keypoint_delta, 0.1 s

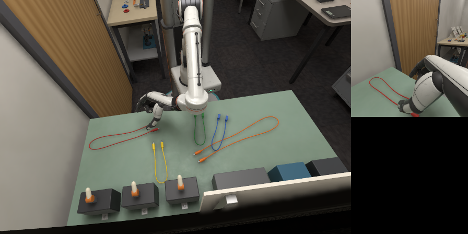R -215 649 450, -65 72 -24, -52 -19 83, 57, tips 22 12 177, 22 118 178, 9 62 105, -14 57 93, -30 56 84. Base. Camera 748, -8 82 56, 100 9 0

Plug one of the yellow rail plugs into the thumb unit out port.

R496492476548507483525516447t500504500i500496500m500500500r500500500l500500500 B500500500
